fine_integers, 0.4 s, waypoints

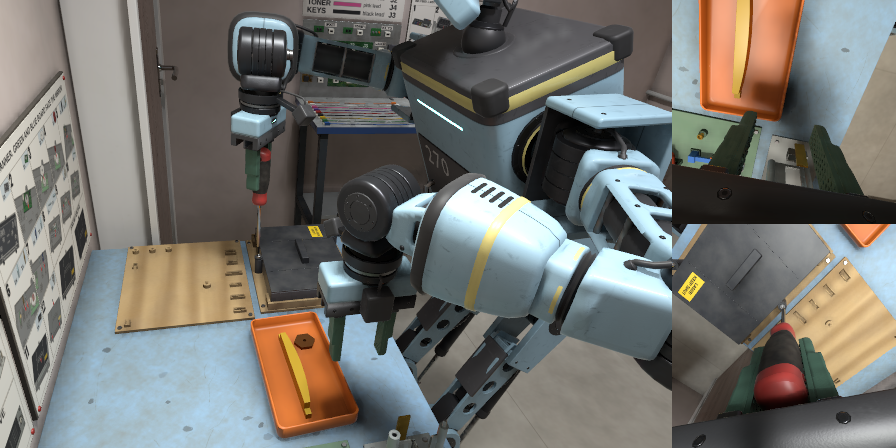R 471 -16 1047, 2 0 -100, 56 83 1, 29. L 394 318 958, 0 0 -100, -100 2 0, 51. Base. Camera 599 758 1399, -30 -82 -48, -95 29 9
47112,-1638,104690,9140,29860,40,2912,39400,31759,95797,21943,-22423,28,5054,0,0,0

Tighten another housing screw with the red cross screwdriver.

47093,-1391,103579,-4664,30814,47,6,39380,31748,95794,21942,-22425,28,5054,-1,-4,0
